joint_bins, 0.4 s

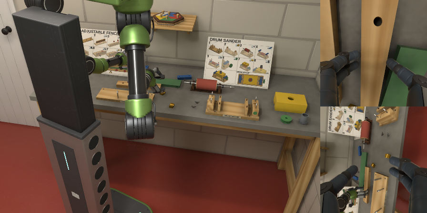R joints -35 -45 131 -98 -26 -102, 380 -162 261, 79 -11 -61, -60 -38 -70, 60, tips 0 -39 145, 12 38 147, -12 38 147. L joints -9 15 65 -26 -46 -139, 607 175 32, 1 0 -100, 94 35 1, 50, tips 0 33 145, 12 -34 146, -12 -34 146. Torso joints 822. Base. Camera -799 -833 1102, 70 40 -59, 49 -87 -1

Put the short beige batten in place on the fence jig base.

127 128 128 128 127 128 121 128 128 128 128 128 128 128 128 128 128 129 123 127 131 130 122 128 129 128 128 128 128 128 128 128 128 128 128 128
